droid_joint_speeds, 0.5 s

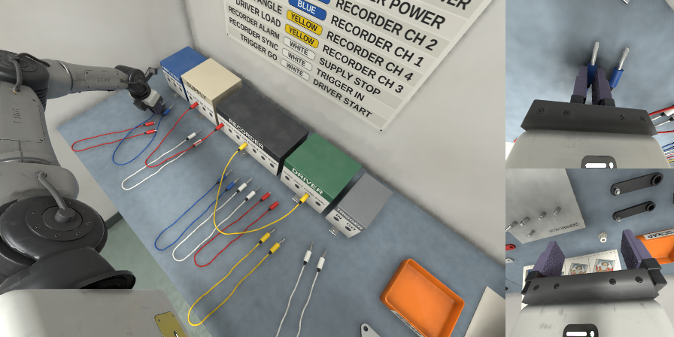R joints 8 84 -23 122 77 -81 35, 356 -446 957, 0 0 -100, 0 100 0, 94. L joints 33 88 -76 66 -69 39 -6, 314 775 837, 19 9 -98, 42 -91 0, 12. Torso joints 379. Base. Head 50 62. Camera 201 49 1509, 30 36 -88, 77 -64 0

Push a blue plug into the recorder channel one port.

[0.00, 0.00, 0.00, 0.00, 0.00, 0.00, 0.00, 0.00, 0.02, 0.04, 0.02, 0.04, -0.02, 0.04, 0.02, 1.00, 0.000, 0.000, 0.000, 0.000, 0.00, 0.00]
